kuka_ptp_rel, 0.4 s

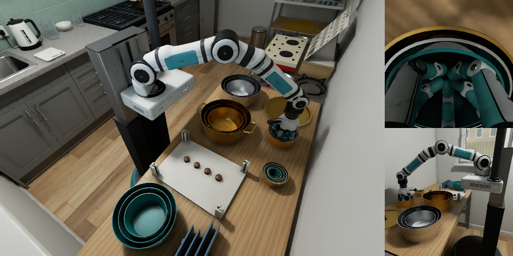R joints -29 66 63 0 51 -52, 655 334 27, 0 0 -100, 16 99 0, 6, tips 0 -18 145, 11 -5 140, 5 5 139, -6 5 139, -15 -3 142. Torso joints 763. Base. Camera 706 -472 835, -43 52 -74, 79 61 -3

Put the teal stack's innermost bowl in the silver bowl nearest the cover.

PTP_REL {A1 -0.04, A2 0.18, A3 -0.22, A4 0.00, A5 0.06, A6 0.04}
GRIP(16.7)
SET_thumb({thumb_x 0.0, thumb_y 23.3, thumb_z -1.8})
SET_index({index_x -5.8, index_y -5.8, index_z 4.1})
SET_middle({middle_x 5.4, middle_y -4.6, middle_z 6.9})
SET_ring({ring_x -5.2, ring_y -6.7, ring_z 5.0})
SET_little({little_x 7.2, little_y -1.9, little_z 2.9})
